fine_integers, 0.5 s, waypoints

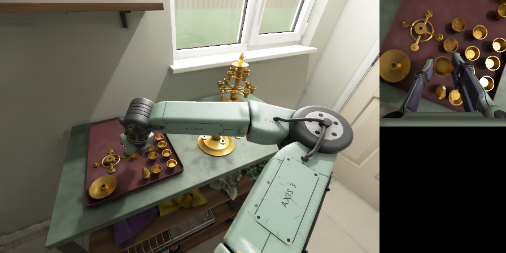R 638 198 89, 34 34 -88, 71 -70 0, 35. Base. Camera 242 -1 520, 79 -1 -62, -1 -100 0
63804,19786,8897,-26476,-11050,-6790,3493,0,0,0

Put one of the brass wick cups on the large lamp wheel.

63787,19780,11617,-26483,-11053,-6777,2723,1,7,1
